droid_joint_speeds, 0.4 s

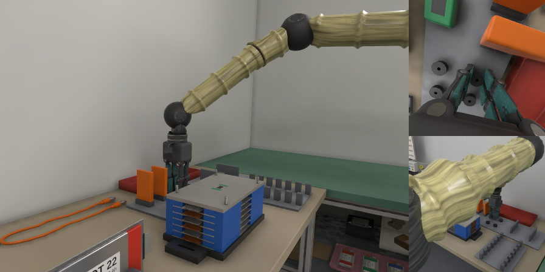R joints 98 20 40 67 -59 -52 -41, 909 -199 852, -1 -1 -100, 96 -29 -1, 25. Torso joints 773. Base. Camera 596 612 1130, 27 -96 -13, -96 -27 3

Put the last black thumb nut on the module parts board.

[-0.02, -0.01, 0.00, -0.01, 0.00, 0.01, -0.01, 0.83, 0.000, 0.000, 0.000, 0.000]
